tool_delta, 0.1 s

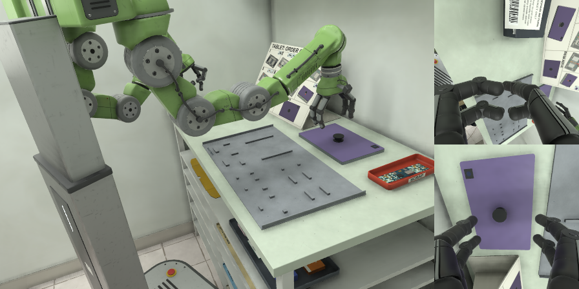R 332 439 975, 9 100 3, -95 9 -29, 90, tips 19 -53 147, 18 53 147, -18 53 147, -18 -52 146. L -113 362 1244, 49 87 -1, 86 -48 19, 0, tips 0 0 147, 18 -11 108, -18 -11 108, -18 11 109. Base. Camera 540, -6 45 89, 99 12 0

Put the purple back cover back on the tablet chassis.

R499542478510500500501t500500500i500501500m500500500r500500500 L500500500500500500500t500500500i500500500m500500500r500500500 B500500500
